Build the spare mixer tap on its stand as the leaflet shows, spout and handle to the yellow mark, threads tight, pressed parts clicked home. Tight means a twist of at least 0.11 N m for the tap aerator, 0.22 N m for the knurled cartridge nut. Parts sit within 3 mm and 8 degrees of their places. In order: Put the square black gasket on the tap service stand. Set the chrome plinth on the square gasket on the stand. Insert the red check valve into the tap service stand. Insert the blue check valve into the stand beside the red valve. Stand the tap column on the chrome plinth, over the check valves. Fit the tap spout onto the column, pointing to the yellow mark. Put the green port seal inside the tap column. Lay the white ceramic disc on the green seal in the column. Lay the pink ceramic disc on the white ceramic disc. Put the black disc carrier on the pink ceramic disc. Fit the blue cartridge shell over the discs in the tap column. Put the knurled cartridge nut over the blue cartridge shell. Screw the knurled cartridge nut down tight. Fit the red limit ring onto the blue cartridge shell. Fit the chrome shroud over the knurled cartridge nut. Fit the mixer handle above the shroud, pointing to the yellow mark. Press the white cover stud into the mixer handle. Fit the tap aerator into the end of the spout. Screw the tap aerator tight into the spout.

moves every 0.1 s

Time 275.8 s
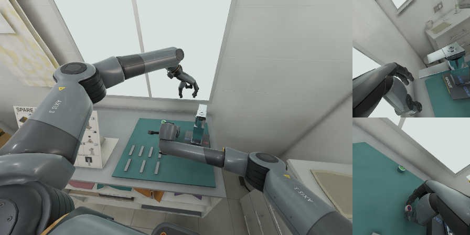C543 R492641356499600500526500597005t516531624i525560626m506544575r487541567e563584283 L515585391501600501401501484056t517490624i527417625m506417625r487460567e436533319 E515543

Rt501508497i499492496m500500498r500500498
Rt502513496i499487494m500500497r500500497
Rt502514495i499486494
Rt502514496m500500497r500500497
Rm500500497r500500497
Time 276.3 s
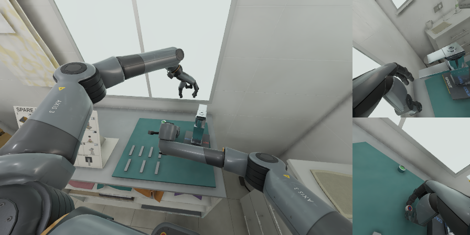C543 R492642355499600500526500597003t516532623i525559624m506544572r487541564e563584283 L515585391501600501401501484056t517490624i527417625m506417625r487460567e436533319 E515543

Rm500500497
Rm500500497r500500497
hold
Rm500500497r500500497
R501496500
R501486500500501499500t503514496m500500497r500501497
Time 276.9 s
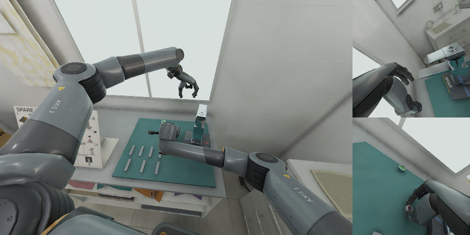C543 R492641355500600500526501597003t515532623i525558624m506544567r487541559e563584283 L515585391501600501401501484056t517490624i527417625m506417625r487460567e436533319 E515543

R500472501t504512497i499489497m500500497e503488506
R500459500500502500500t504507498i500494498e504483508
R500449500500503500500t504506499i500495499m500501499r500501500e503482508
R500442500500503500500i500493498e501480509
R505439500499503500500t502508498i499491497e505478508
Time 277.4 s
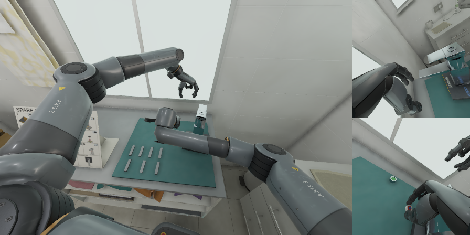C543 R492618356499600500530500595004t517532623i525560625m506545564r487542557e565576287 L515585391501600501401501484056t517490624i527417625m506417625r487460567e436533319 E515543

R514441499499503500500t501510497i499490496e509478507
R525445498500503499500t501512497i499489496r500501499
R536450496500504499500t502513496i499488495
R543455495499504500500t503514496i499486495
R547459495499504500500
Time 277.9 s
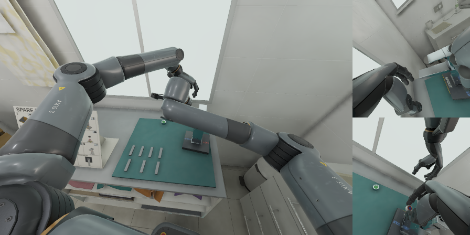C543 R507590354499600500536500593003t515532623i525559625m506545564r486543556e575567288 L515585391501600501401501484056t517490624i527417625m506417625r487460567e436533319 E515543

R547467496500504499500
R546478496499505499500t504514496e531491489
R539490496499504500500e531487488
R527501497500502500500t504512497i499489496m500500499e525489489
R515505498500501499500t504510497i499490496
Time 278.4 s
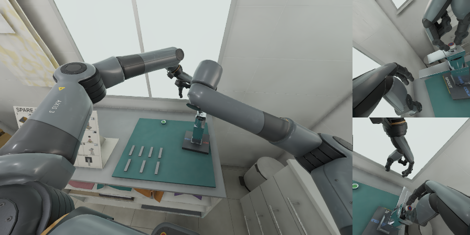C543 R528580352500600500542500591003t516532623i525559625m506545564r486543556e591561282 L515585391501600501401501484056t517490624i527417625m506417625r487460567e436533319 E515543

R506504499499501499500t503506499i499494498
Rm500500501r500499501
hold
Rt502507498
hold
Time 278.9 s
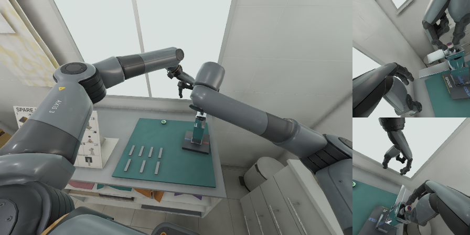C543 R530581352500600499543501590004t517531624i525559625m506545564r486542557e592561281 L515585391501600501401501484056t517490624i527417625m506417625r487460567e436533319 E515543

hold
R499500499500500501500
R498501499501500502500
R499501499
R500501499500500501500
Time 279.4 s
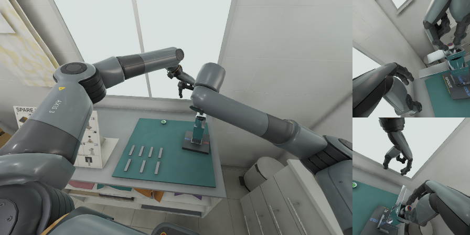C543 R529582352499600500543501590004t517532623i525559625m506545564r487542557e592562281 L515585391501600501401501484056t517490624i527417625m506417625r487460567e436533319 E515543

R500500499500500501500
hold
R500500500
hold
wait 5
R501500499500500499500
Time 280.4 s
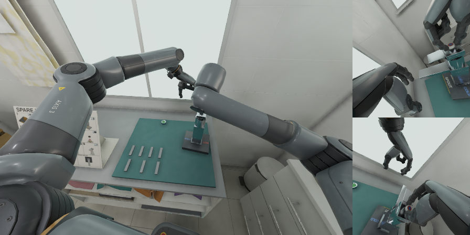C543 R529582351498600500543501590004t517532623i525559625m506545564r487542557e592562281 L515585391501600501401501484056t517490624i527417625m506417625r487460567e436533319 E515543

hold
R500501500
R500504500
R500505500
R500505500
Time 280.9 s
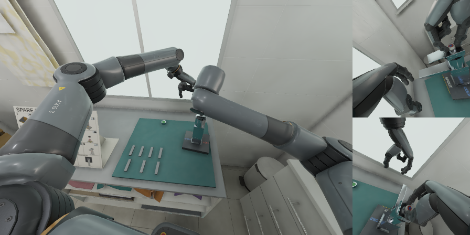C543 R529583351499600500543501590004t517531623i525559625m506545564r487542557e592563281 L515585391501600501401501484056t517490624i527417625m506417625r487460567e436533319 E515543

R500504500
Rm500499501
Rt502509498i499492497
Rt502510497i499490496m500500499
R500500500t502512497i499488496
Rt502513496i499488496r500501499
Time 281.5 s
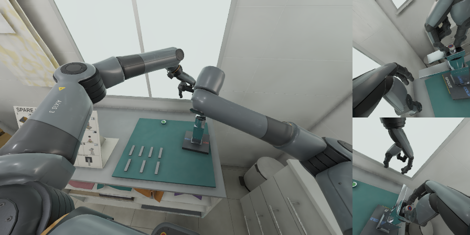C543 R529584351498600500543501590004t516532623i525559625m506545564r487542557e592563281 L515585391501600501401501484056t517490624i527417625m506417625r487460567e436533319 E515543

hold
Rt503513496
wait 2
Rt503510497i499490496
Li500499500m500501500
Lt500505500i501494501m500509498
Lt500513500i501486501m500526483
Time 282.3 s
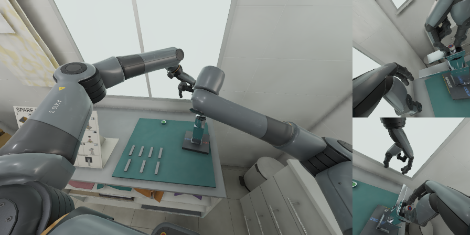C543 R529584351499600500543501590004t517532623i525559625m506545563r486543556e592563281 L515585391501600501401501484057t517492624i527414625m506422624r487460567e436533319 E515543

Lt500520499i502482500m500535465
Lt500518498i501484498m500527458
Lt500512498m500514471
hold
Lm500502493
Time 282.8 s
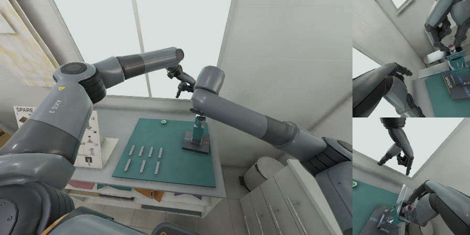C543 R529584351499600500543501590004t517532623i525559625m506545563r486543556e592563281 L515585391501600501401501484071t517513622i529395624m506456580r487460567e436533319 E515543

hold
Rt501506498i499495498 L497504500t500496501i499505501m500500496
Rt500501500i500499500 L489512501t500490502i499510501
R500499500t500499500i500501500 L480522502500499500500t500488502i499511501
Rt500498500i500501500 L471532503t500485501i499512500
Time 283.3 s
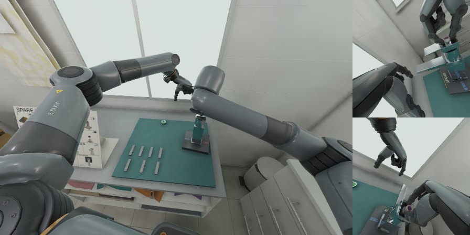C543 R529583351498600500543501590006t516530623i525561625m506545563r486543556e592563281 L509592392501600501401501484055t517502624i528406625m506456575r487460567e433535319 E515543

Rt500498500i500502500 L465539503500499500500t500489500i499511500
Rt500497500i500502500 L463542503t500491500i499511500e481515496
Rt501495500i501507500m500499504r500499503 L464542503500499500500t500490500i499511500e485514497
Rm500499507r500499505 L464542503500498501500t500497500i500503500
R501497500m500499508r500499505 L464542503t500489499i499509499m500500498r500500498
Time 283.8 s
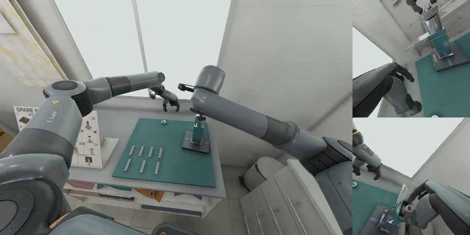C543 R529583351499600500543501590014t517525623i525567625m506544568r487542560e592563281 L489615393500600501402501481034t517489624i527420625m506456575r487460567e423544317 E515543

R503491500t500499500m500500506r500499505 L464541503500499500500t500501500i500502500m500500499r500500501
R510490502m500500505r500499505 L469536503t500499500i500502500m500500501r500500501
R522497505500499500500r500499504 L479528502500499500500t500499500i500503500m500500501r500500501
R535507508500498500500r500499503 L490518501t501488498i499512498m500500498r500500497
R546516510500498500500 L498508500500500501500t500498500i500499500m500500499r500500499
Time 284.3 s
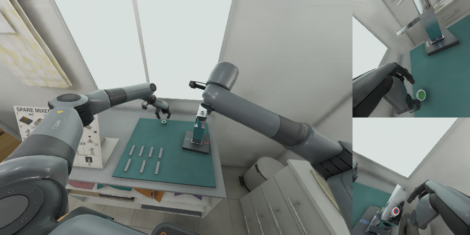C543 R541583354499600500541501591015t517525623i525568625m506544574r487541566e597563277 L477630394501600501402501480022t517481623i526430624m506456574r487460565e420553315 E515543

R551521512500498500500 L500502500m500500501
R552522513500497499500e525503475 Lm500500502r500500502
R549524512 Lm500500501r500500501
R545528510500498499500
R535531507500498500500
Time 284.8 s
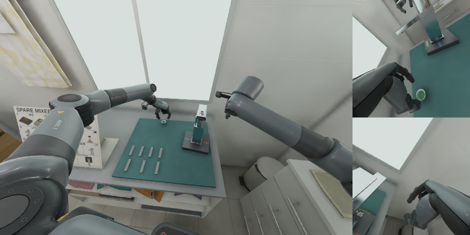C543 R567597360500600499537501593015t517525623i525568625m506544574r487540566e609566265 L477630395500600501402500480029t517485624i526422625m506456575r487460567e420554315 E515543

R519529504
R506521501501499500500
R500510500
hold
hold
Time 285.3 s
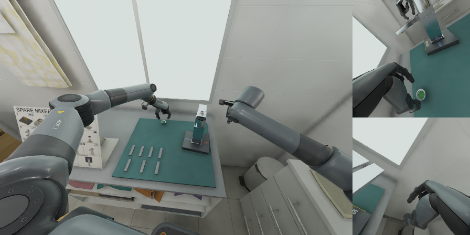C543 R570604361500600500536500593015t517525623i525568625m506544574r487540566e610569262 L477630395500600501402500480029t517485624i526422625m506456575r487460567e421554315 E515543

hold
L500506499
L499512498e503504502
L499517498e504505501
L500518499
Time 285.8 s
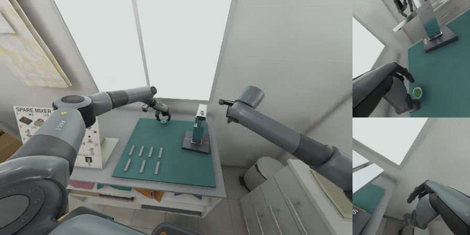C543 R570604361500600500536500593015t517525623i525568625m506544574r487540566e610569262 L477636394500600501402500480029t517485624i526422625m506456575r487460567e421555316 E515543

L500517499
L500512500
L500506500
hold
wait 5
Lt500494500i499505500
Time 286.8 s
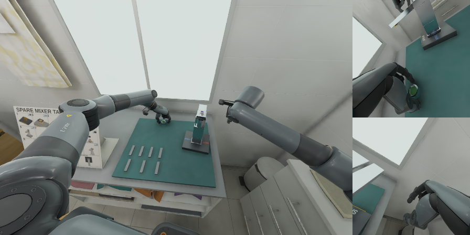C543 R570604361500600500536500593015t517525623i525568625m506544574r487540566e610569262 L477640394500600501402500480029t517485624i526422625m506456575r487460567e423558316 E515543

hold
Lt500494500
Lt500495500i499505500
Lt500495500i500505500
Lt500495500i500505500
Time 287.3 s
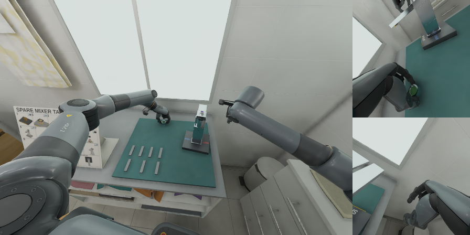C543 R570604361500600500536500593015t517525623i525568625m506544574r487540566e610569262 L477640394500600501402500480019t517478624i526429625m506456575r487460567e423558316 E515543

Lt500495500i500505500
Lt500499500i500501500
Lt501495499i500505499m500500499r500500499
Lt501491498i499508498m500500497r500500497
Lt501489497i499510497
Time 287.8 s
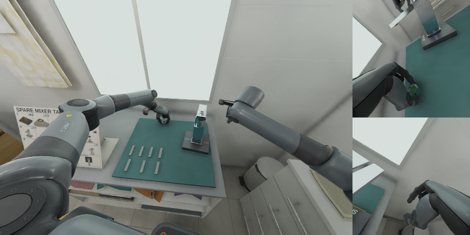C543 R570604361500600500536500593015t517525623i525568625m506544574r487540566e610569262 L477640394500600501402500480013t517474624i525432625m506456573r487460565e423558316 E515543

Li499510497m500500497r500500497
Lt502489497i499512497m500500497r500500497
Lm500500497r500500497
Lm500500497r500500497
Lm500500497r500500497
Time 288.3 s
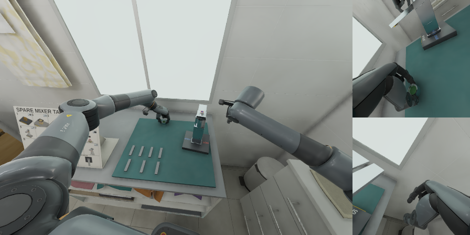C543 R570604361500600500536500593015t517525623i525568625m506544574r487540566e610569262 L477640394500600501402500480013t516474623i525433625m506456569r487460560e423558316 E515543

hold
L502495500m500500497r500499498
L504487499
L512477498499501500500m500500497r500499498
L523469496499502500500
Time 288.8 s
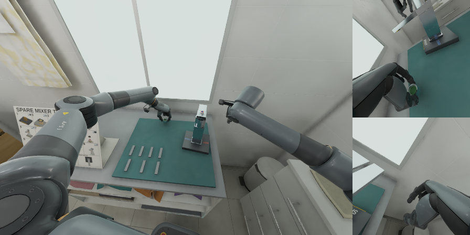C543 R570604361500600500536500593015t517525623i525568625m506544574r487540566e610569262 L479635394500600500402500481013t516474623i525433625m506456565r487459558e422555316 E515543

L533463494500503500500e505480504
L539460493500503500500m500499499r500499499e507476504
L542457492500504499500e512478505
L543456492500504499500
L542457492500504500500
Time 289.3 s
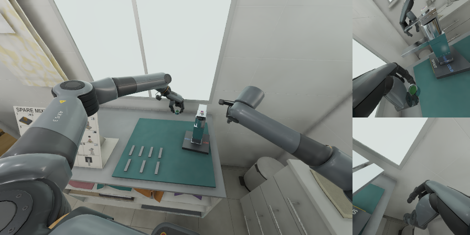C543 R570604361500600500536500593015t517525623i525568625m506544574r487540566e610569262 L502611390501600501401501488013t516474623i525433625m506455563r486458556e427544318 E515543

L543458492499504500500
L545461492500504500500e526485505
L550467492500504499500e533486505
L550477492500504499500
L548490492500504500500
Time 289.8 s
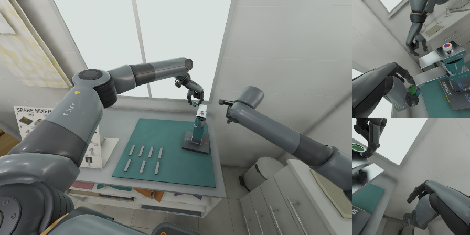C543 R570604361500600500536500593015t517525623i525568625m506544574r487540566e610569262 L528594385502600500400502495013t516474623i525433625m506455563r486458556e443538321 E515543

L538501493500504500500
L525508496
L511510498
L503505499
hold
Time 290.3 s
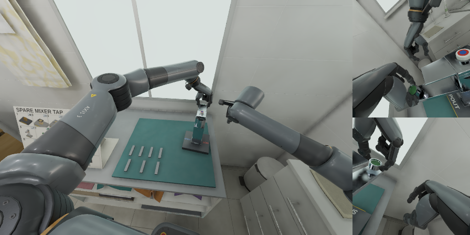C543 R570604361500600500536500593015t517525623i525568625m506544574r487540566e610569262 L537597383502600499400502498013t516474623i525433625m506455563r486458556e453540321 E515543

hold
L500500500
hold
Lt504489498
L500501500
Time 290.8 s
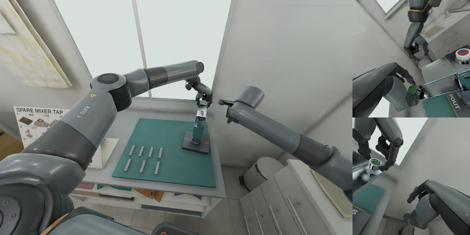C543 R570604361500600500536500593015t517525623i525568625m506544574r487540566e610569262 L537597384502600500400502498013t517474623i525433625m506455563r486458556e453540321 E515543

L500502500
L500504501501501499500
L500505501
L500504500
L500503500
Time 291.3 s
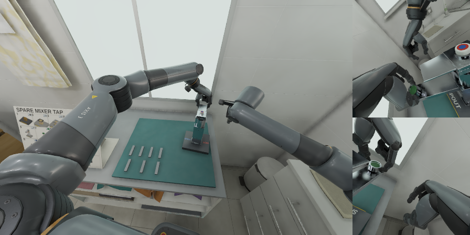C543 R570604361500600500536500593015t517525623i525568625m506544574r487540566e610569262 L537599384503600501400503499014t517474624i525433625m506455563r486458556e453542321 E515543

L500503500
L500503499
L500502499
hold
L500500500
hold
Lt501489498
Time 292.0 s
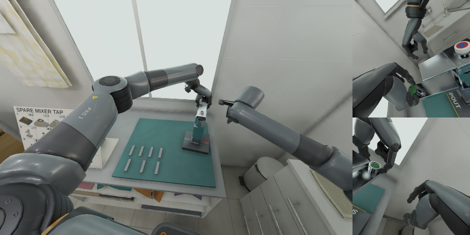C543 R570604361500600500536500593015t517525623i525568625m506544574r487540566e610569262 L537600384503600500400503499013t517474624i525433625m506455563r486458556e453542321 E515543

hold
hold
hold
R497496489 L500499500t502491498i499509497
R494491477 Lt501497499i500504499
